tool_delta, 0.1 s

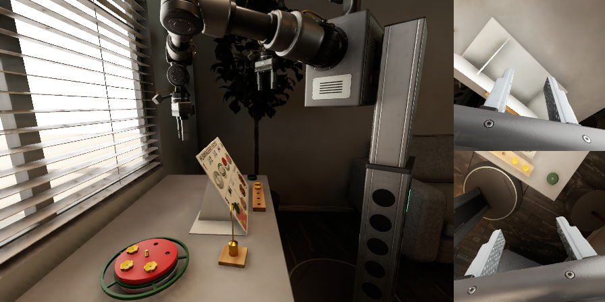R 193 -85 1058, 0 100 0, -61 0 79, 70. L -162 100 772, 0 100 0, -44 0 90, 42. Base. Camera 410, -1 20 98, 100 3 0

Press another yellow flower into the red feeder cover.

R500500500 L449529490500499500500 B500500500
